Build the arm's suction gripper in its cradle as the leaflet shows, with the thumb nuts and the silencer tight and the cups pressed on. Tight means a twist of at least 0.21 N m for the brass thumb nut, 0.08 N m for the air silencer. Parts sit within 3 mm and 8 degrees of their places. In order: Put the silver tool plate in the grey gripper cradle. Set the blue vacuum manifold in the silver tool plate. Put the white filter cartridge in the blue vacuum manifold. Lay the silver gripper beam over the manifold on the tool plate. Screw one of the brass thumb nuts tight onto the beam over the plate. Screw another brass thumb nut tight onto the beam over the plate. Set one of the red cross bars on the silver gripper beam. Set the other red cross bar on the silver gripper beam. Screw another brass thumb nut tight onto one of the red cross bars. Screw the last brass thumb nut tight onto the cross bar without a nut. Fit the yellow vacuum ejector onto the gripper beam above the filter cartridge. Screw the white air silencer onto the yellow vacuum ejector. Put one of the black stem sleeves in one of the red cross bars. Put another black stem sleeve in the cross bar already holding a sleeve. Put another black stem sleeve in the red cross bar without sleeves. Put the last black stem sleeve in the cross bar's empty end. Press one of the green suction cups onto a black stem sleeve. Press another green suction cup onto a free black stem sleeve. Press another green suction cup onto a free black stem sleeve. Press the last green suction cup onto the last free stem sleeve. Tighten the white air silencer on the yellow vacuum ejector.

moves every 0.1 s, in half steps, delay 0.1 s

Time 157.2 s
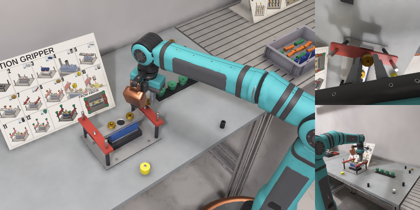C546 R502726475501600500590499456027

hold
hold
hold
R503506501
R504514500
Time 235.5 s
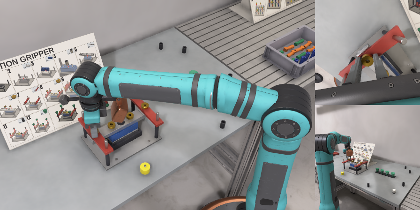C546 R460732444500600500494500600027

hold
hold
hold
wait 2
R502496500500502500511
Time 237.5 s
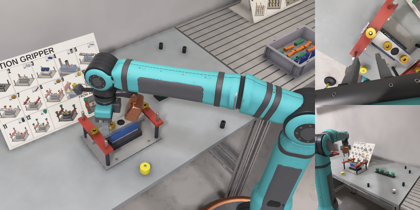C546 R476719436500600500505500600038

R598572455500494500500
R594582456500494500500
R592584457
R589584459498496500500
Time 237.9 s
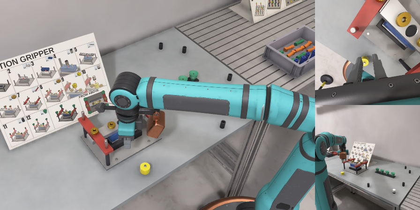C546 R492732428500600500502500600024

R575570466498496500500
R558554475
R534530484
R518514492500498498500
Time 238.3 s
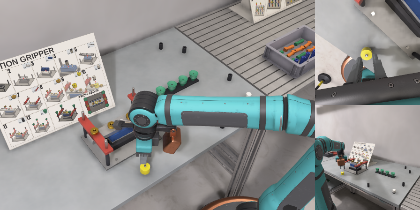C546 R502742424499600499501501600024

hold
hold
R502498498
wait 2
R500516498
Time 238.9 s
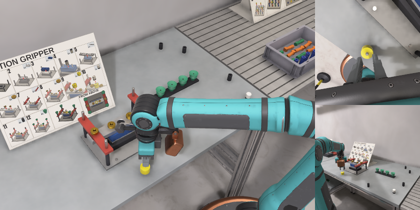C546 R503743423500600499500501600024

R498532498502500502500
R498536498
R500528498
R502518498
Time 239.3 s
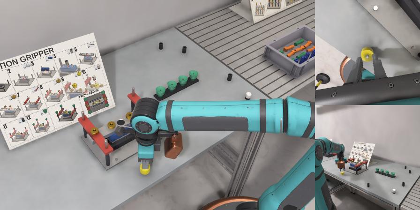C546 R502748423500600500500500600024

R502512498
hold
R502502500
R502500500
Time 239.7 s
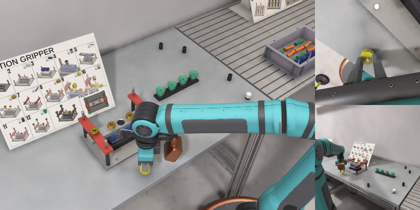C546 R502750423500600500500500600024

R502500500500500500476
hold
R502498498
hold
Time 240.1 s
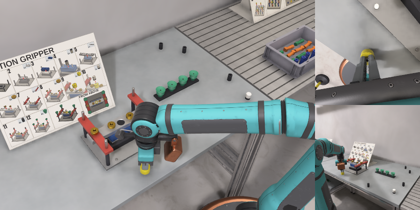C546 R502750423500600500500500600007

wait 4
R500474502
R494448510
R480424536
R462416562
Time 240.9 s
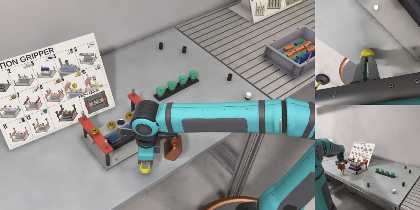C546 R502747424500600500500500600006

R448416584500502500500
R442418594
R442418596
R440420598
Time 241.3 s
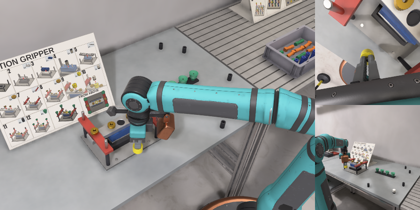C546 R495734436500600499500501600006

R439432600
R439452600502502500500
R452488580
R470516554
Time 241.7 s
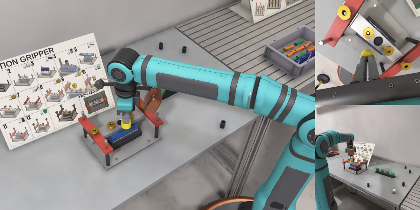C546 R484722452500600500501500600006

R486524526
hold
R500504502
hold
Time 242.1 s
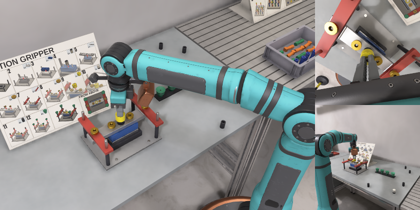C546 R480725459500600500501500600006

hold
R504506500
R506514500498500500500
R506516500
